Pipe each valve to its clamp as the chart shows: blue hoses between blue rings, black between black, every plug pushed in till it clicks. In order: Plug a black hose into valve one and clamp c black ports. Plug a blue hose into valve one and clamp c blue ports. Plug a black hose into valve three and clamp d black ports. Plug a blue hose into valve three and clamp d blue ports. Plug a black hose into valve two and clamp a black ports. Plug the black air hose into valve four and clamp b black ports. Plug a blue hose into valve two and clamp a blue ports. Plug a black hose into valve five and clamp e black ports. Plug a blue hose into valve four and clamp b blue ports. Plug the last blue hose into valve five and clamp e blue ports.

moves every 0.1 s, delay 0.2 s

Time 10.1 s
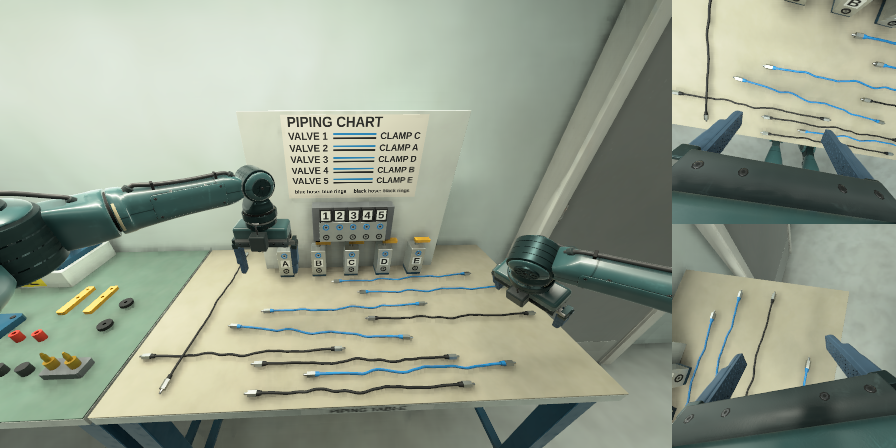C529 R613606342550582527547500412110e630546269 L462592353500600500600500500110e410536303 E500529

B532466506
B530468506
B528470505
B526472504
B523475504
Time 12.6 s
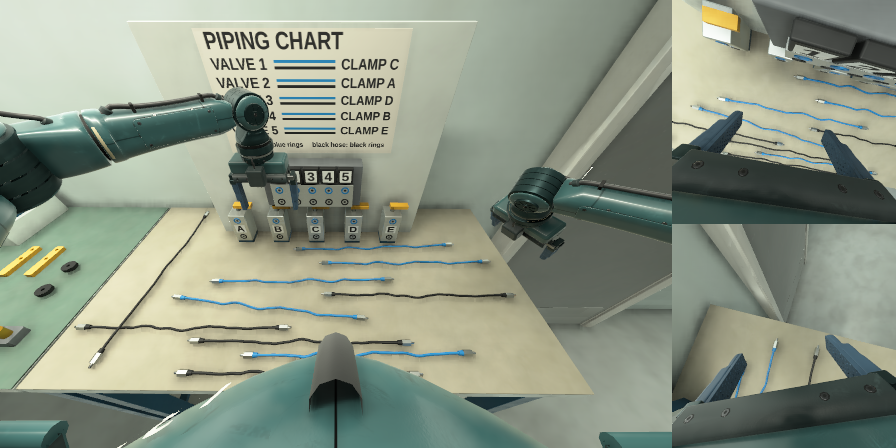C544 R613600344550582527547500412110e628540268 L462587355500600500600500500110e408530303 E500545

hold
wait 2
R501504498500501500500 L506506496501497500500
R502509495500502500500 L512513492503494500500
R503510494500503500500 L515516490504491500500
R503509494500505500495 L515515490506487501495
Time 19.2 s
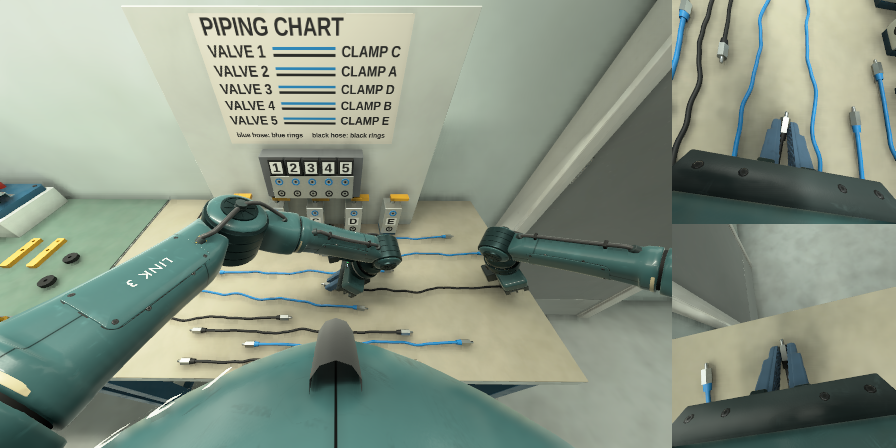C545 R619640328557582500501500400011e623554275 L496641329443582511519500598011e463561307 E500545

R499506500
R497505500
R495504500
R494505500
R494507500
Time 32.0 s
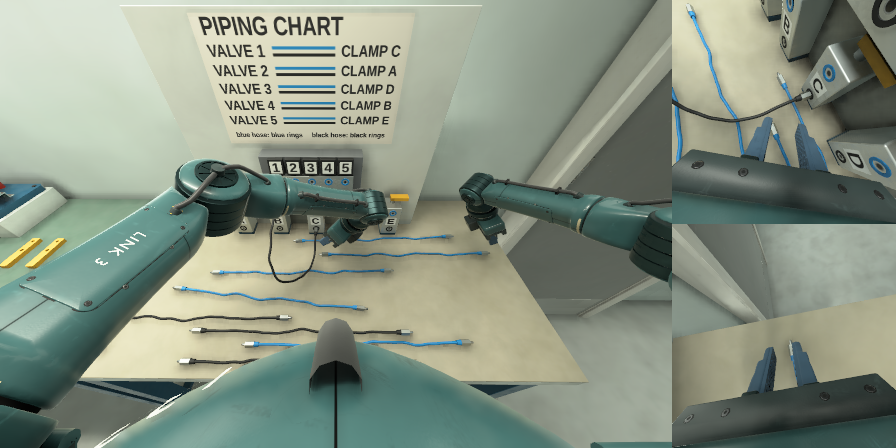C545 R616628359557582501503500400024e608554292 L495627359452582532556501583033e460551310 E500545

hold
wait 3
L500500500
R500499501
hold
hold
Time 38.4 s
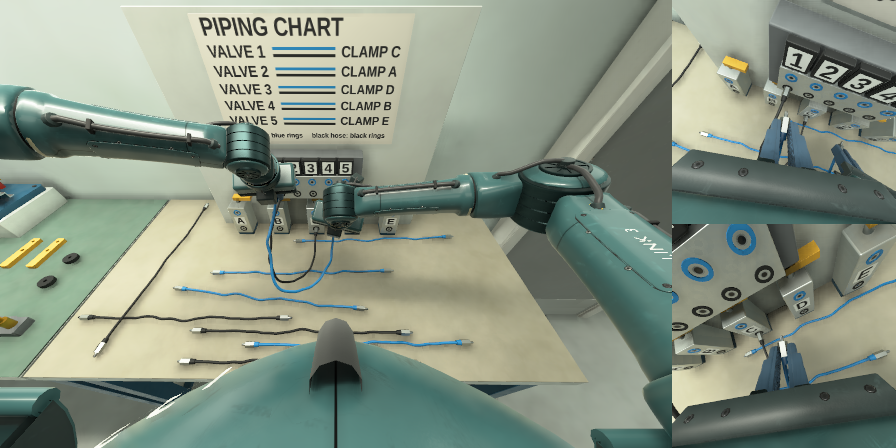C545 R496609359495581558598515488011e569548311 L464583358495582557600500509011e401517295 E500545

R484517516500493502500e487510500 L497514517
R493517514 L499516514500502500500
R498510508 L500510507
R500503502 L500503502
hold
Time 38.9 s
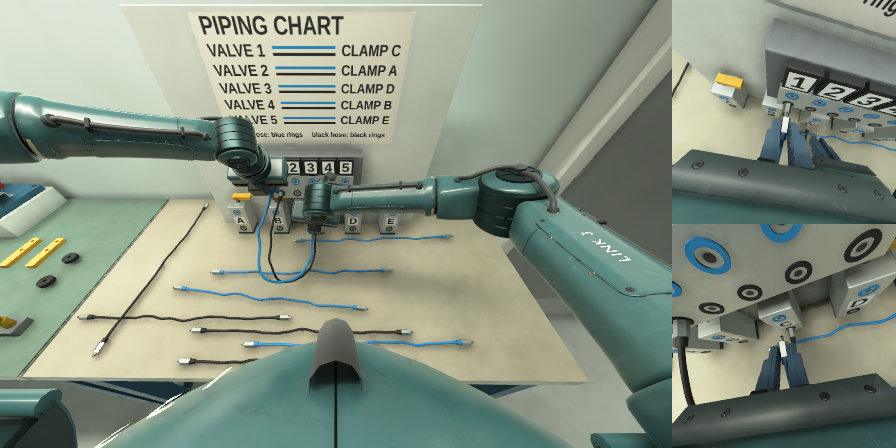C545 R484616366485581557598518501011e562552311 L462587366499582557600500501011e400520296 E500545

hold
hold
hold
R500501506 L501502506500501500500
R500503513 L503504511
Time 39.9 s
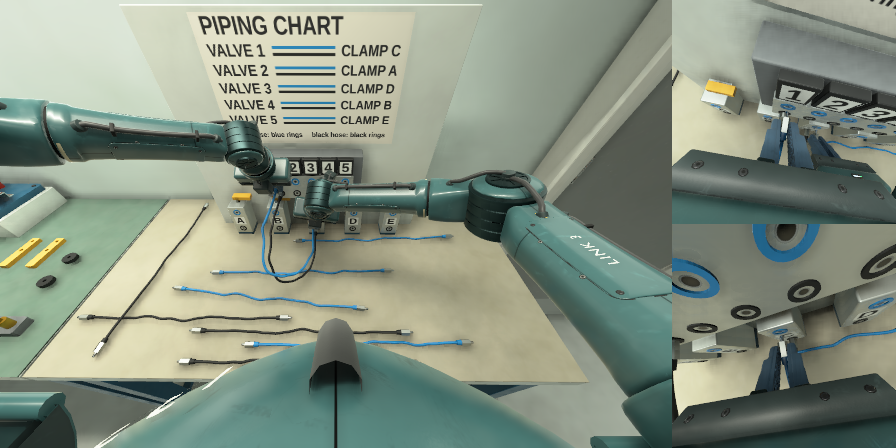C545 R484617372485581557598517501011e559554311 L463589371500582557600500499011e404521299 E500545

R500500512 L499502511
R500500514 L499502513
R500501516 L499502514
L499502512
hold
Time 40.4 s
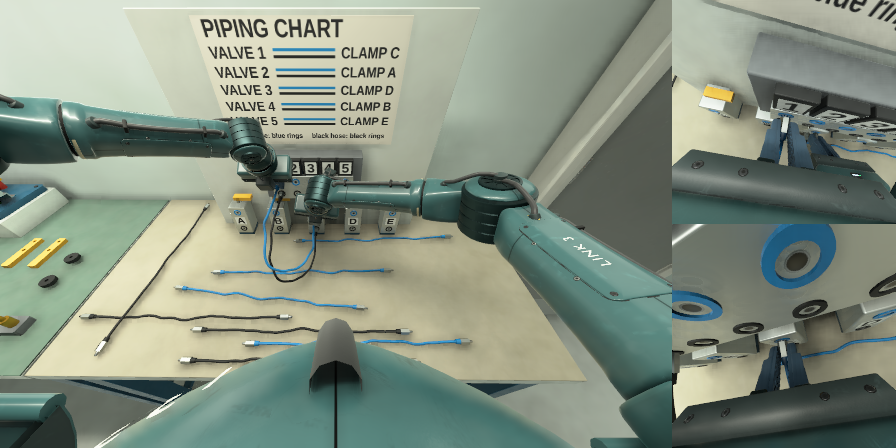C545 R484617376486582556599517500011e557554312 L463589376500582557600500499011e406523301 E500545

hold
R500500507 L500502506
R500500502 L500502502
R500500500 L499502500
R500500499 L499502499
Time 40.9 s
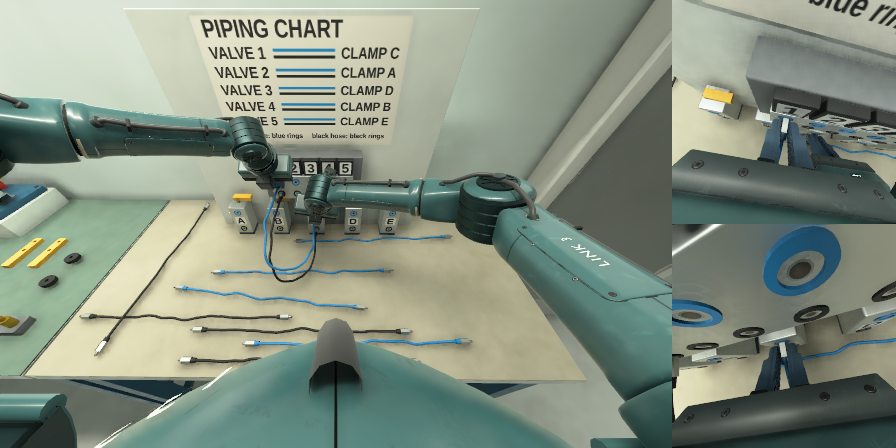C545 R484617375486581556599517501011e558554312 L463589375500582557600501499011e405522301 E500545

R500500499
hold
hold
R500500499500500500515 L500502499499500500514
R500500498500500500514
hold
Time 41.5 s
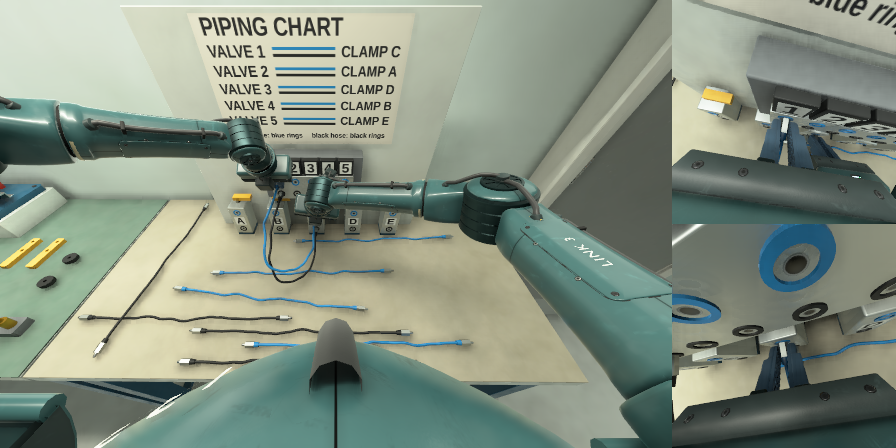C545 R484617375485580558598518501011e558554311 L463589374500582558600500499011e404523300 E500545

R500500500
hold
hold
R502490495e504492502 L500494497
R504480489499501500500e511485502 L499488494500499500500
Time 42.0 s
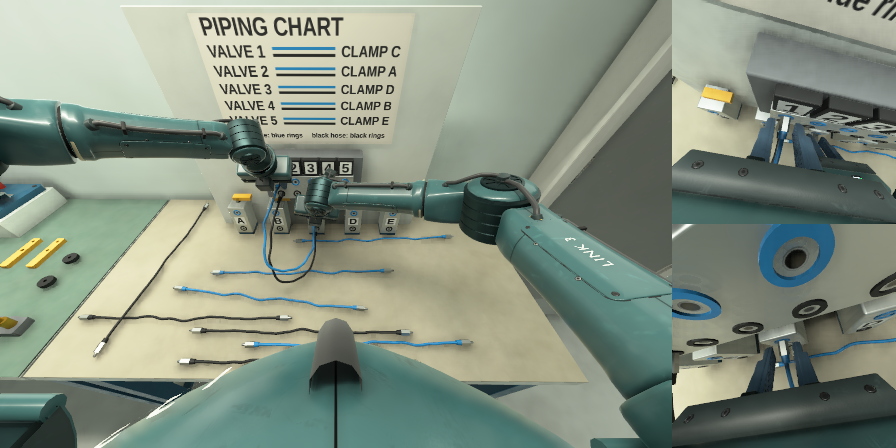C545 R484617374485580558598518501025e558554311 L463590374500582557600500499025e405523300 E500545

R509471483500503499500e515481502 L498483490500497500500
R513469479500505498500e517482501 L496481487500496500500
R520477478500509498500e518483500 L490484485500494500500
R527489478499512498500 L484489484500491500500
R534502478499514497500 L477497481500488500500e487493488
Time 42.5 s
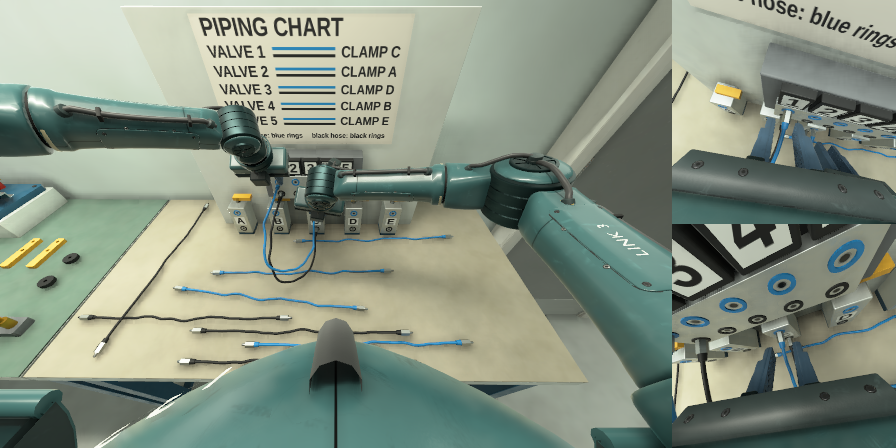C545 R490604365491581559598516493025e566545312 L460582368497582557600500505025e401518296 E500545

R539510477499516496500 L473503479500487500500
R539514474498518496500 L471510477500487500500
R536514472498518496500 L471517475500487500500
R532512471498518496500 L473522474500487500500
R529510470498518497500e506504498 L476525473500487500500
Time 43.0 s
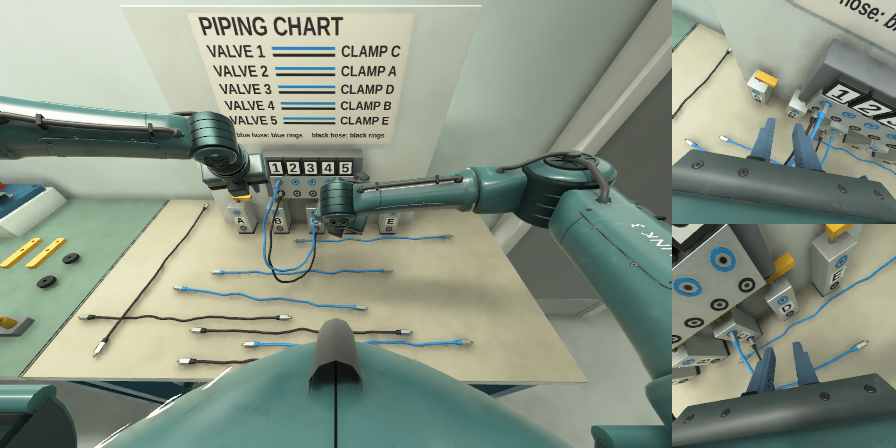C545 R509608352512582557593511464025e576547310 L446584357484582555596500528025e393518290 E500545

R528510471498518497500e505505498 L479525475499487500500
R528510472498518497500 L482525477499487500500
R528512474498518497500 L485525480500487500500e499509501
R529513476498518497500 L487524482500487500500
R530514477498517498500 L489522484500487500500
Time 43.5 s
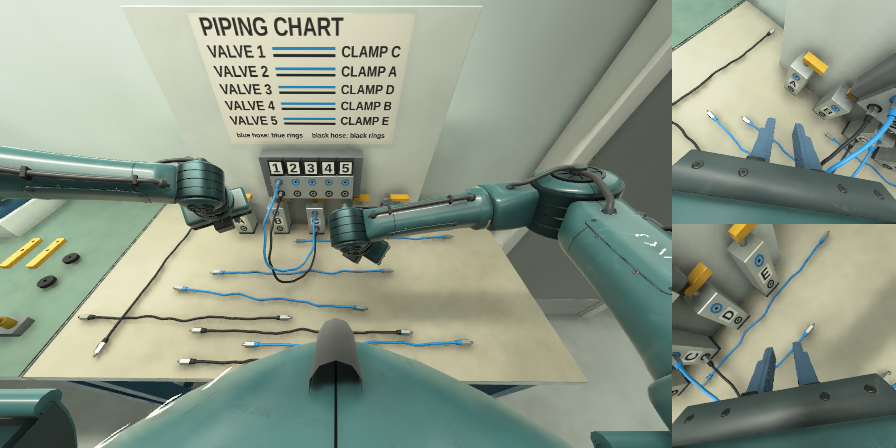C545 R525613337533582547577505436025e580551308 L435598344471582550586500550025e388524287 E500545

R531513478498517498500 L489521485500487500500
R532512477498516498500 L489519484500488501500
R531510477498513498500e519506491 L488516484500489501500
R526506480498509499500e518501492 L489512486499493500500e492515494
R518502485 L491507489
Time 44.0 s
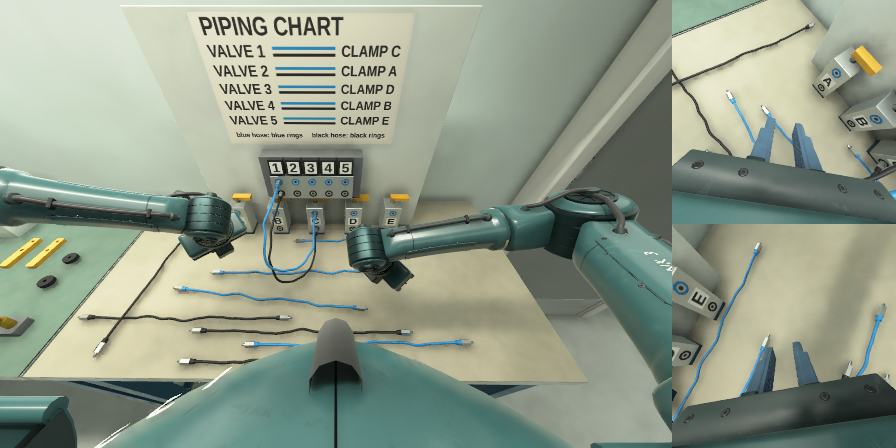C545 R541620324548582532555501416025e588557304 L429609335460582542572500569025e388530288 E500545

R509501492 L494504493500499500500
L498501498
hold
hold
B499501500
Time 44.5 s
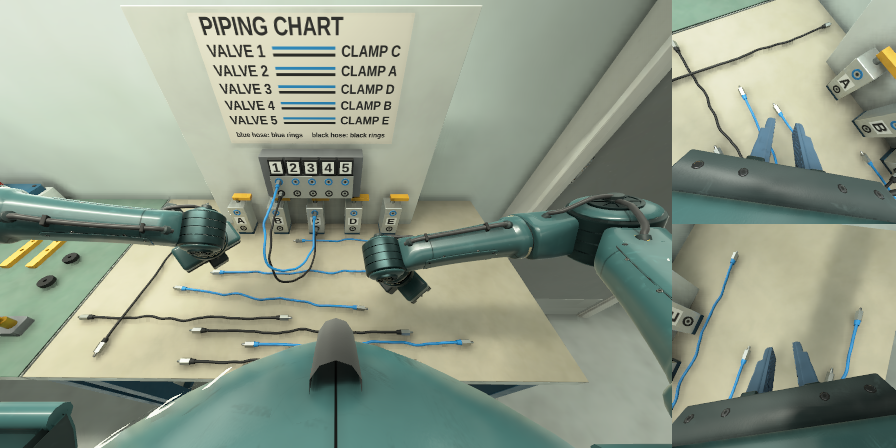C545 R546621320549582530552500414025e593557302 L427610332459582540570500571025e385533286 E500545

B495505500
B489513501
R499499499 B482521502
B477526502
B476527501
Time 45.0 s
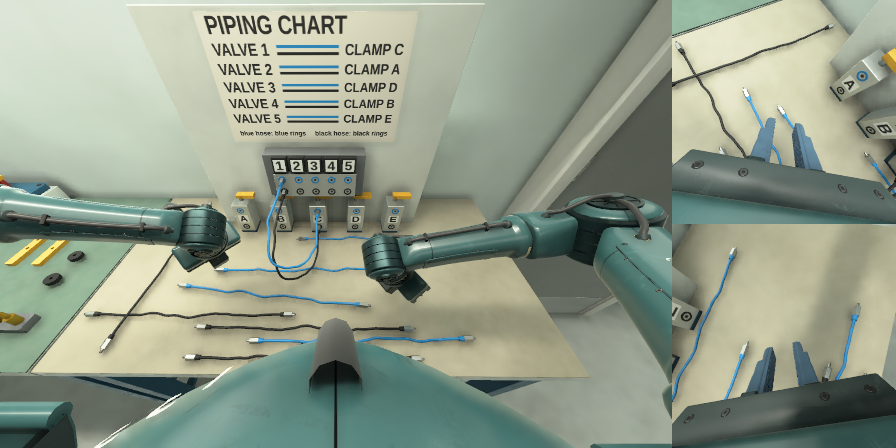C545 R546621320549582530552500415025e592556302 L426610332459582540570500571025e385533285 E500545

B479524501
B484518501
B492509501
hold
hold
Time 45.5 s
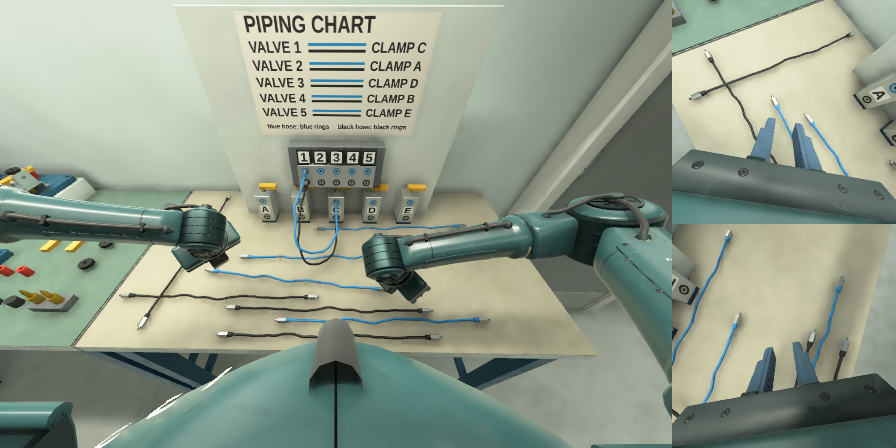C545 R546620321549582530552500415025e593557302 L427610332459582541571500571025e386533286 E500545

hold
hold
hold
hold
R504501498500502500500 L504504495500497500500
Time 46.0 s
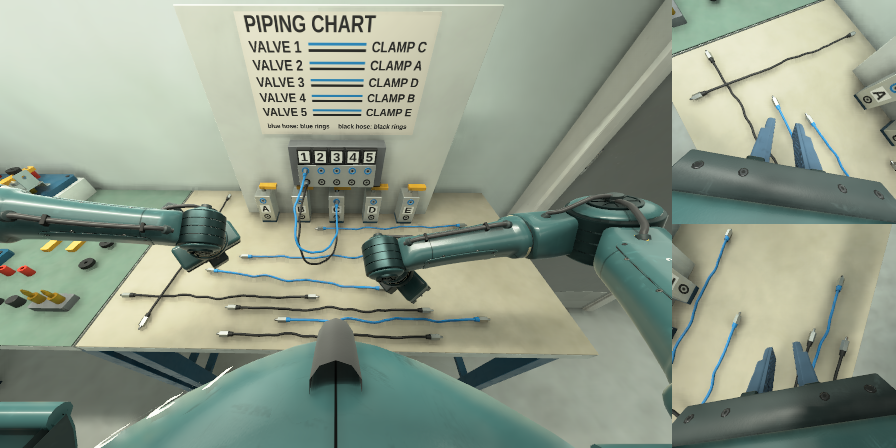C545 R546621320549582530552500415025e593557302 L427610332459582540571500571025e385533286 E500545

R508502495500504500500 L508508488500493500504
R512501494500506500500 L511509482500489500500
R516499495500507500505 L513510479500486500500
R520501496500509500500 L511515475500483500500
R522503495500512500500 L509518474500482500500e516514515
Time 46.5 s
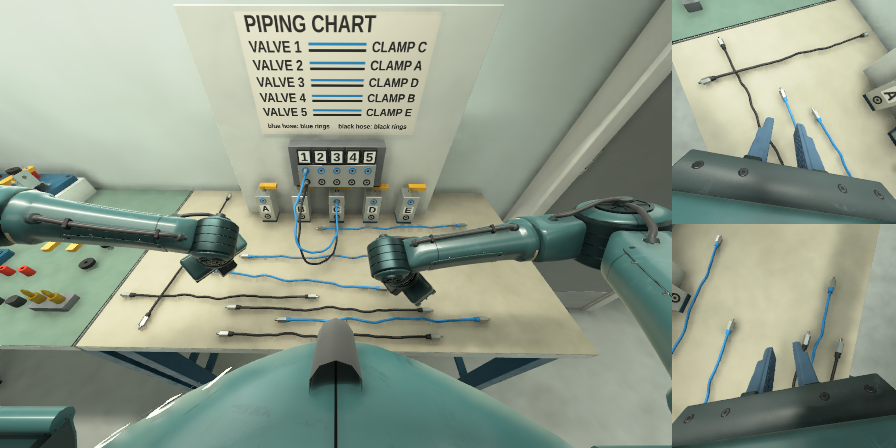C545 R551621318551582526545500411026e596557300 L431614325454582534559500581029e390536291 E500545

R516502492500514500500 L509515476500482500500
R508500489500514499500 L509511480500483500504
R503504490500512499500 L508512487500486500500
R500511494500509500500 L505515493500490500497
R500516498499506500503 L503518498499494500500
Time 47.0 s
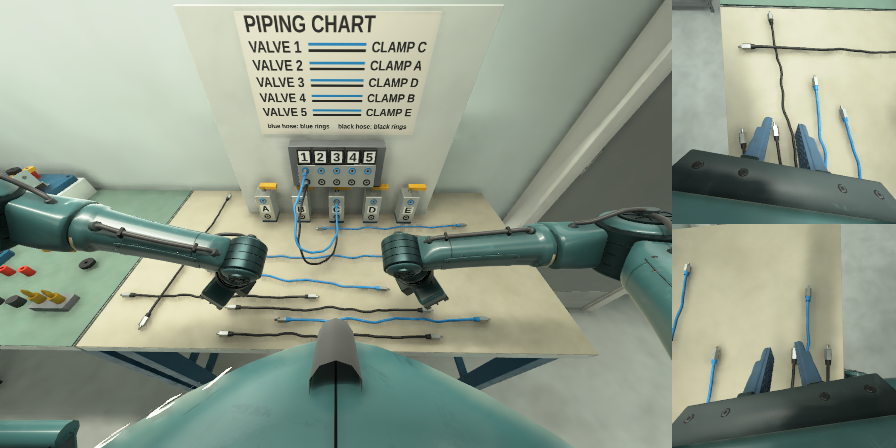C545 R558622314556582513523500403030e600559297 L435622314445582518531500595033e398544297 E500545

R500518501e496506501 L501519501499497499500
R500512501500501500495 L500512501500499499500
R500504501 L500504500
hold
hold
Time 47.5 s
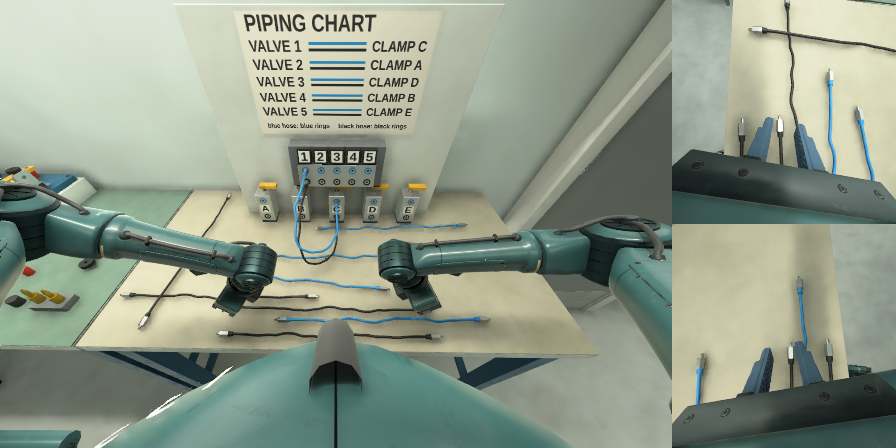C545 R558629314557582510517500401028e599562297 L436629313445582514525500597030e400549298 E500545

hold
hold
R500507498 L499503500
R499515497500501500497 L498507500500499500503
R499519497500501500507 L498510501
R499517497500501500500 L498510501500499500496
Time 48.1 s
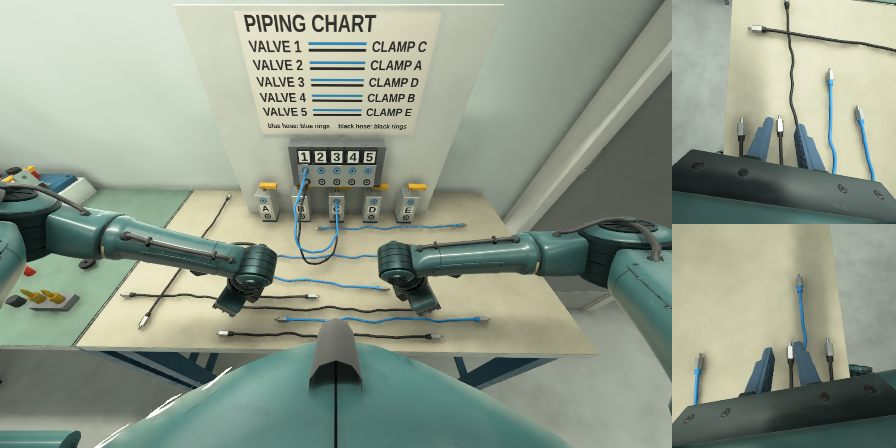C545 R558632313557582509517500401025e598564297 L436630314445582514525500597031e400550298 E500545

R500515498 L498510500
R500513499500500500496 L498511500500499500493e503504501
R500507500 L498510500e503503501
R500502500 L499509500
R500500503 L499508500
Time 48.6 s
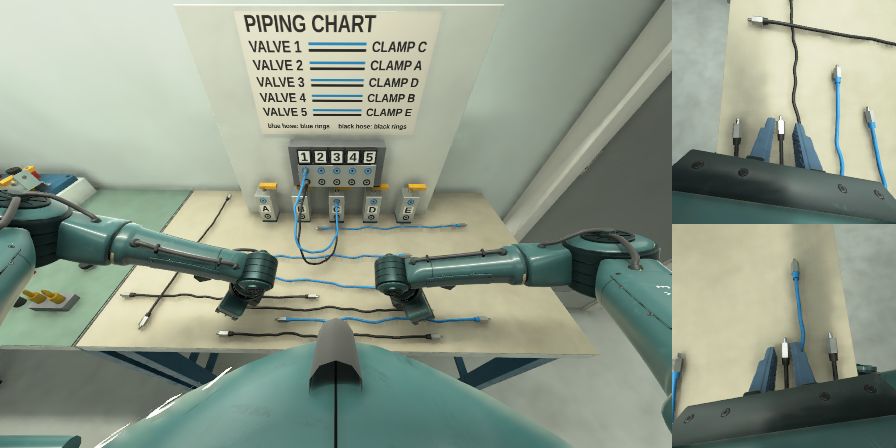C545 R558639312557582509516500401021e596568296 L435636314444582513523500597026e401552298 E500545

R500500507 L499507500e500508498
R500500508 L500506501e498511496
R500501507 L500506500e498511496
R500504504 L500506500
R500506502 L500506500
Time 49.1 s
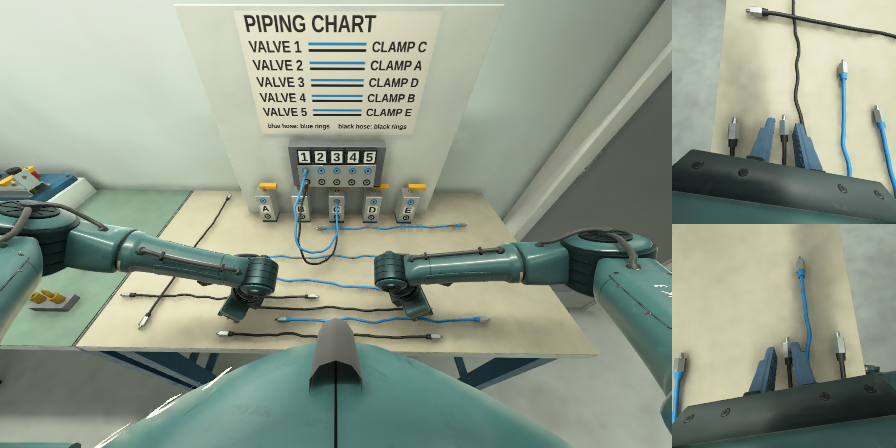C545 R558639315557582509516500401021e596567296 L435639314444582513523500597026e401556297 E500545

R500506499 L500506500
R500505499 L500505500
R500504499 L500503500
hold
hold
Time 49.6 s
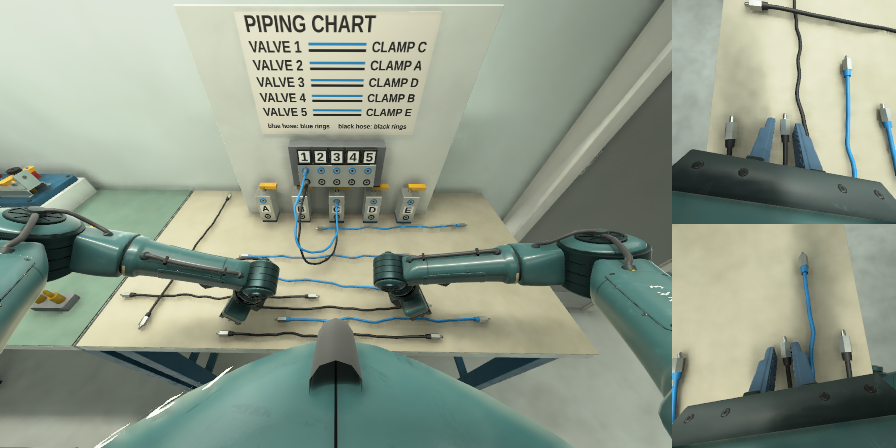C545 R558641316557582509516500401021e595568297 L435641314444582513523500597026e401558298 E500545

R500504499500500501479 L500503500500500500474
hold
hold
hold
hold
hold
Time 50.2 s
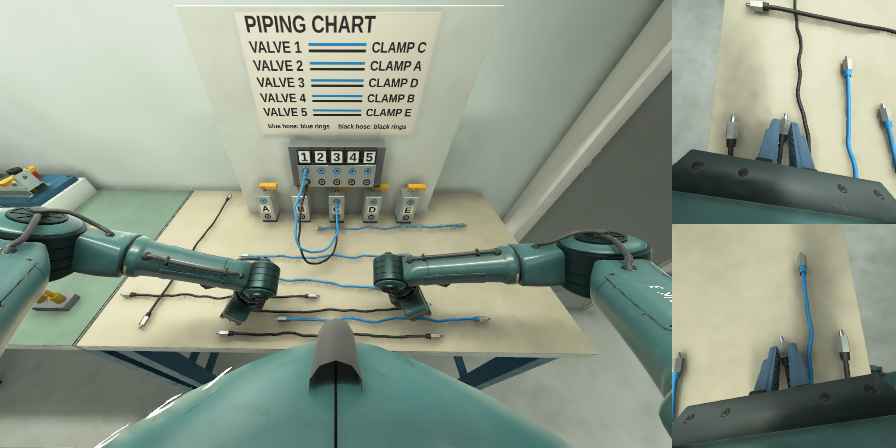C545 R558641316557582509516500401013e595568297 L435641314444582513523500597013e401558298 E500545

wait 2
R499492501e501493502 L500492501
R498480501500499501500e504487503 L501479501
R498465502500498500500e505482504 L503464501500502500500
R497457502500496500500e505480504 L505455501500503500500
R497457505500494500500e504479504 L507454504500506500500
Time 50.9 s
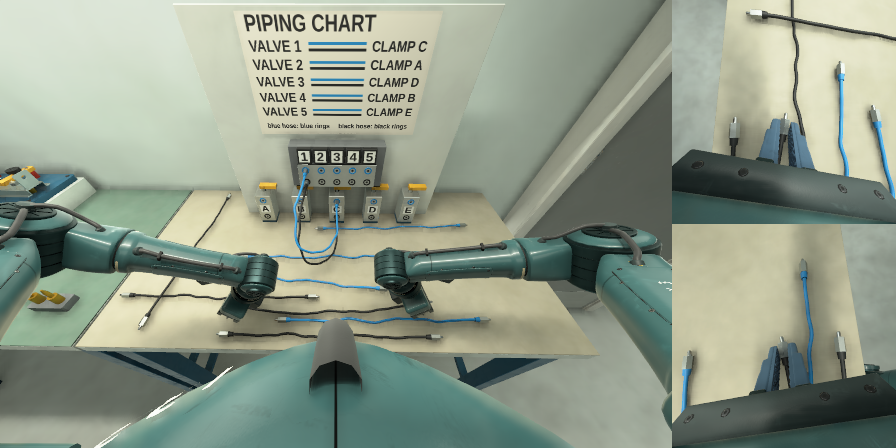C545 R557633316556582510517500402013e597564297 L435633314444582514525500597013e399553297 E500545

R497463507500492499500e503481504 L509458506500508500500
R497472508499492499500e501484504 L509467506500508501500
R498482508500493500500e499484504 L507477505500506501500
R499492505e500487503 L504489503
R500498502500499500500e500495501 L502497501499501500500
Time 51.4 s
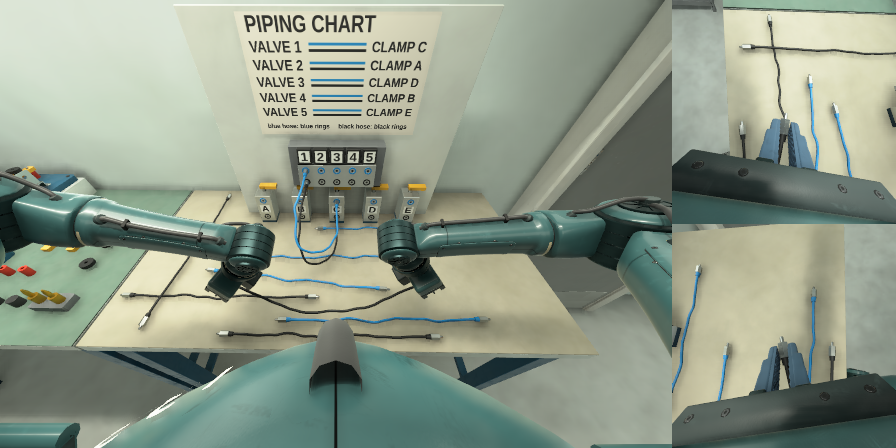C545 R555615319555582517530500405013e599554299 L440613317446582521536500593013e398543298 E500545

hold
R500500500
R499499501500499500500 L500499501501501500500
R498494506500496500500 L505491504501504500500
R498489512500492500500 L510482508500508500500
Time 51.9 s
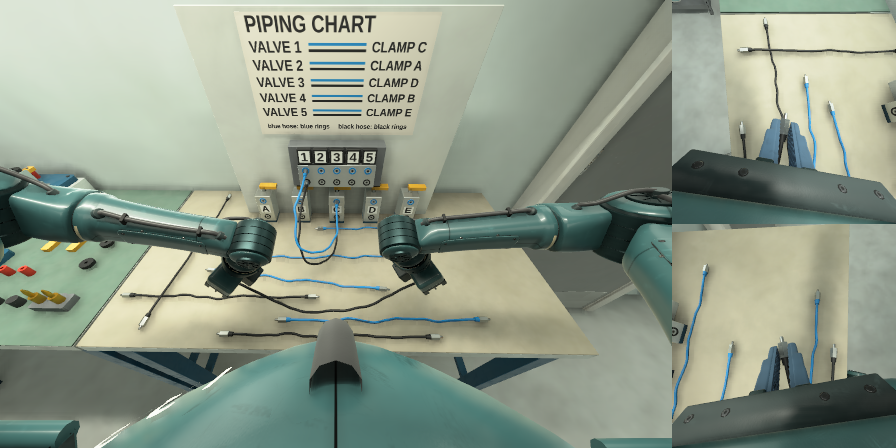C545 R555615320554582518531500405013e598552300 L440612317447582522538500593013e399542298 E500545

R497486519500487500500 L517475513499513500500
R496486524500484500500 L521472517500516500500
R495489527501482501500 L524472521500517500500
R494493528501482501500 L525475523500518500500e512481506
R492498528501482500500 L527478524500518500500
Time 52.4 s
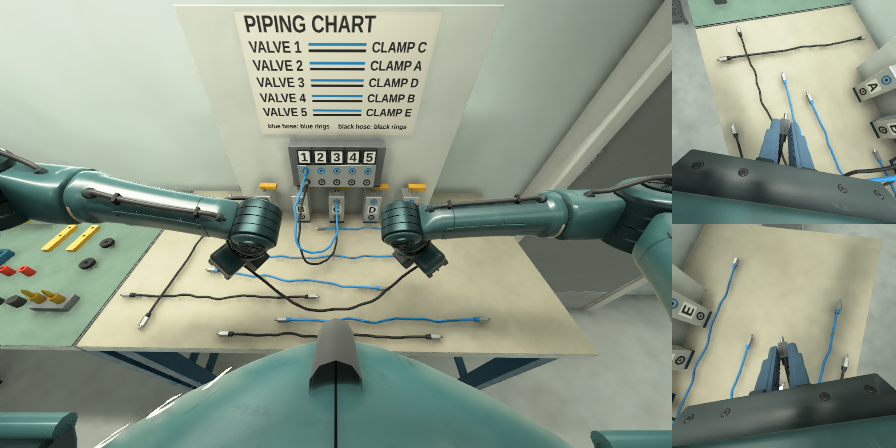C545 R553608330548582530553500415013e600547300 L449600324453582534559500581013e402535300 E500545

R491502528500481500500 L528480525500518499500
R490506527500481500500e499496501 L529483526500518499500
R489508527501482501500e499497501 L530484527501518500500
R487512526501482501500e497499502 L532486529501518500500
R486515526500482501500e496504502 L533488530500518500500
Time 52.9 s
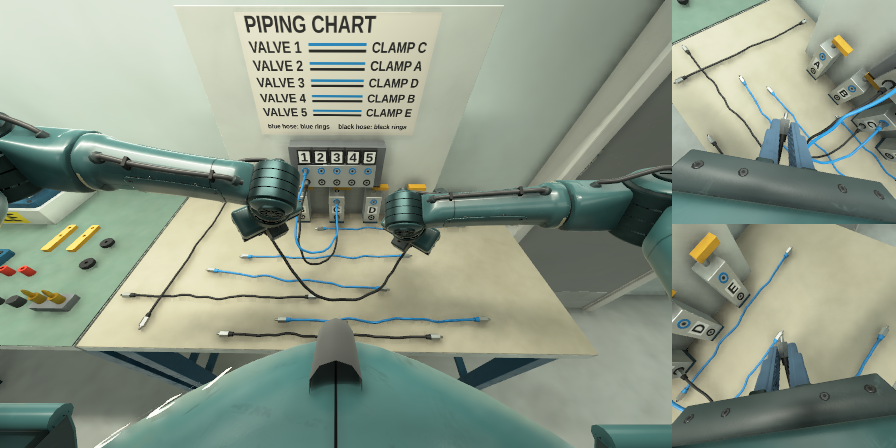C545 R549610345536582545579500438013e599544300 L465589338467582547582500557013e409528304 E500545

R484516526500481500500e494506503 L534491531500519500500
R483517525500481500500e494506503 L536493532500518499500
R482518524501482501500e492506504 L537496533500517499500
R482517525501482501500 L538500533500517500500
R481516525500482501500 L538507534501516500500
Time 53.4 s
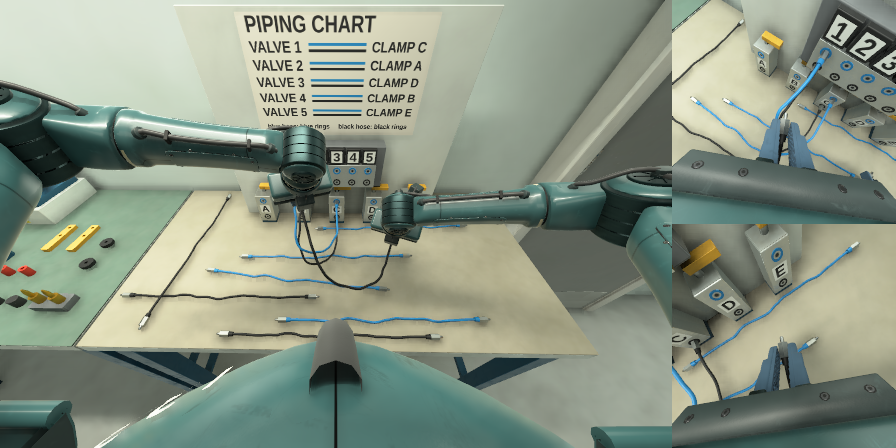C545 R540618359518582554595500468013e595547302 L484585355485582555596500527013e420526308 E500545

R481516526500483501500 L537513535501514499500e528510508
R485520526500485501500 L528521533500512499500
R490523525501488500500 L518526530500510500500
R495523519501493500500 L508526523500506500500
R498518514 L502520515
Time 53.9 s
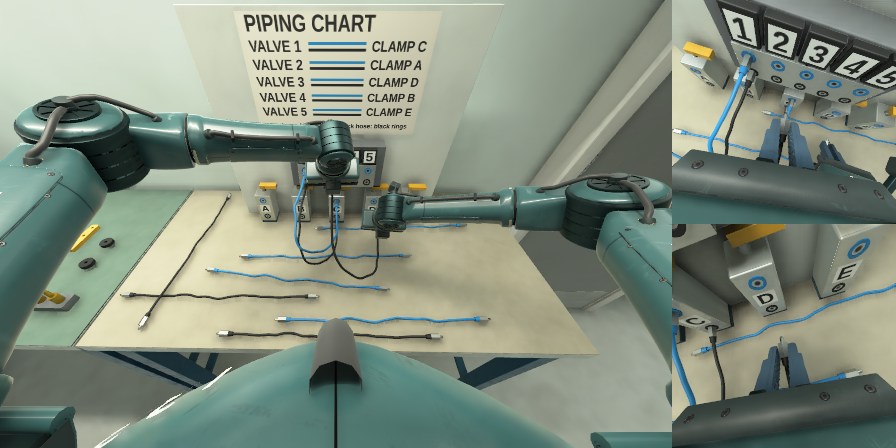C545 R532628373502582557600500497013e589552305 L500592373498582557600500502013e433533311 E500545

R500510507 L500511507
hold
hold
hold
hold
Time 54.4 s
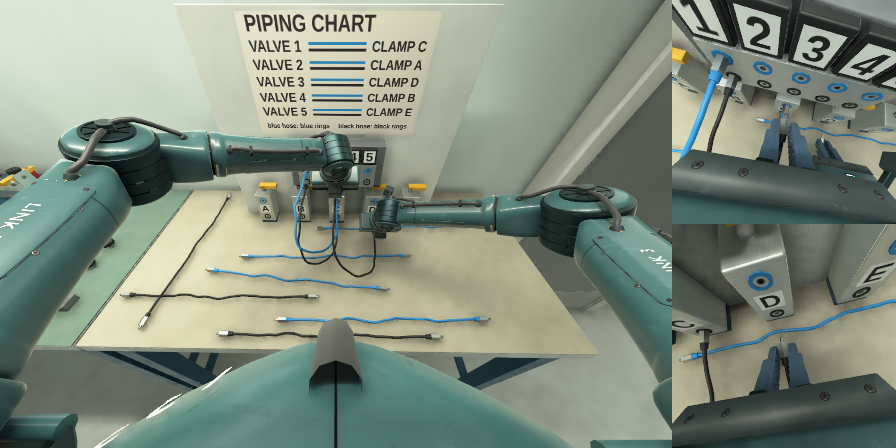C545 R531633377500582558600500499013e586555305 L501598377500582557600500500013e435537312 E500545

hold
hold
R501501500
hold
L500500500500501500500
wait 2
R499499507 L501501506
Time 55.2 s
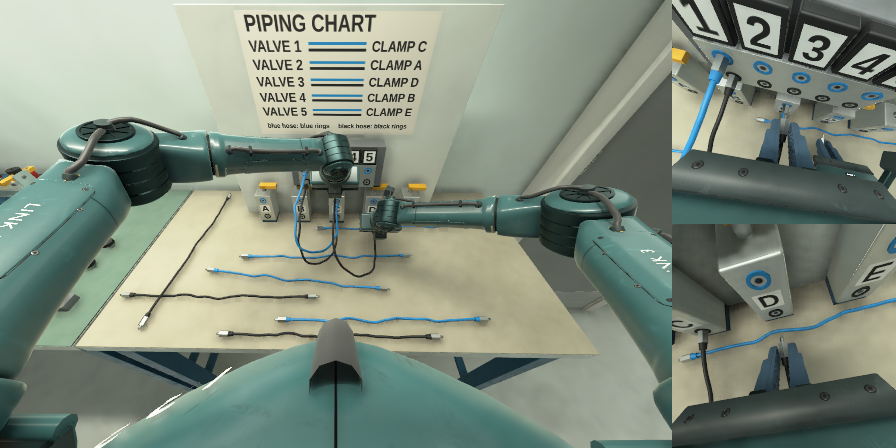C545 R531634377500582558600500499013e586555305 L501598377500582557600500500013e435537312 E500545

R499499513e491497504 L502502512
R499500515 L503503515500501500500
R499500515500499500500 L503502514500502500500
R500500512 L502501512
R500499510 L501500510
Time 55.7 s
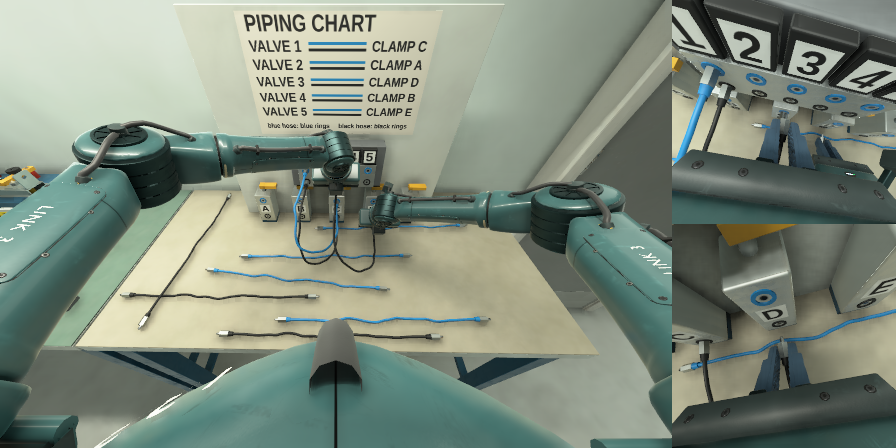C545 R531634383500582557600500500013e582555307 L502598383501582557600500498013e439539312 E500545

R500500509 L500500509
R500500509 L500500508
R500500509 L500501508
R500500510 L500502510
R500500512 L500502512
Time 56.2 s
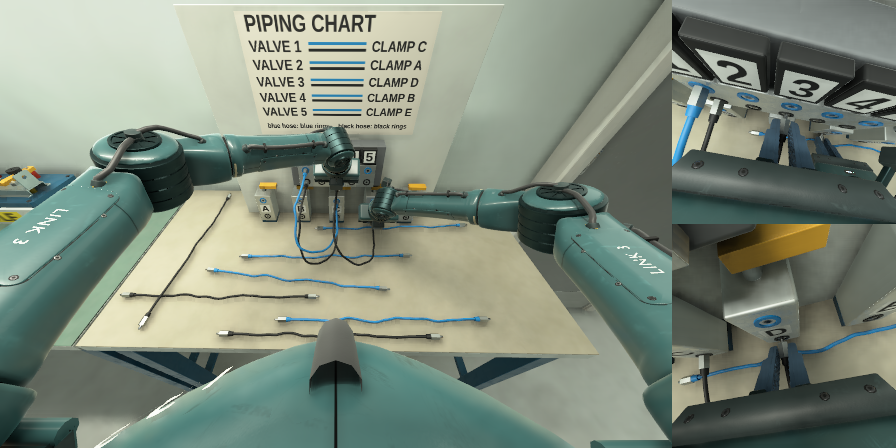C545 R531634387500582557600500500013e579556308 L502598387501582557600500498013e442540313 E500545

R500500514 L500502513
R499500513 L499502512
R499499510
L500502509
hold
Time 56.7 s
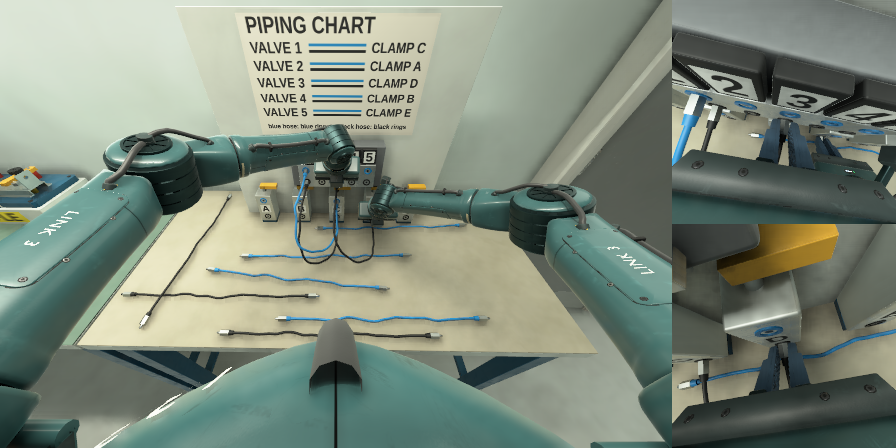C545 R531634390501583556600499500013e577557309 L502599390501583556600501498013e444541314 E500545

hold
R499499506 L500502505e498496500
R499499502 L500502501
R499499500 L500502500
L500502499
R499499500
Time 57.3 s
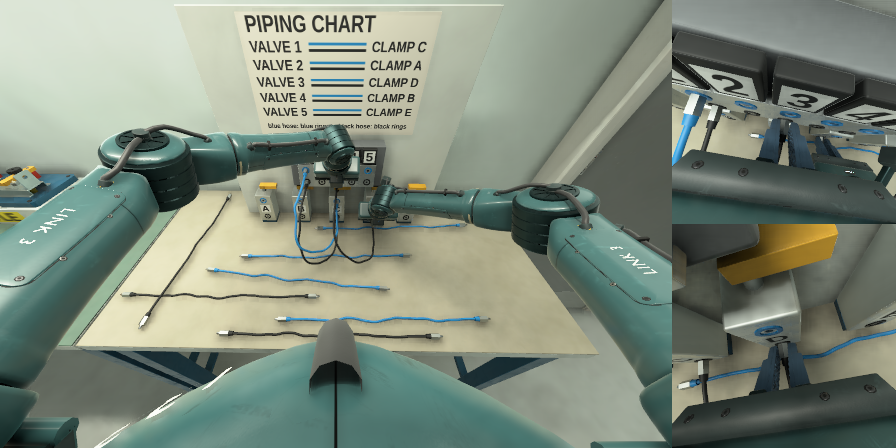C545 R531634388500582557600499500013e578556308 L502598388501582557600500498013e443539312 E500545

hold
hold
R499499500500500501515 L500502499500500500514
R499499500500500501512 L500502499500500500512
hold
hold
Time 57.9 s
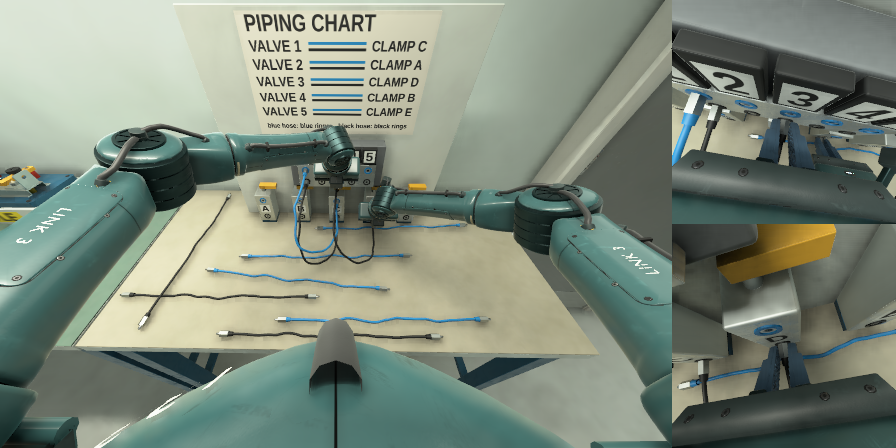C545 R531634388500582557600500500018e578556307 L503599388501582558600500498021e442540312 E500545

hold
hold
hold
R500489494e505490501 L499494497
R501478488500502499500 L498487493500499500500
R503468483500506499500 L495480489500497500500
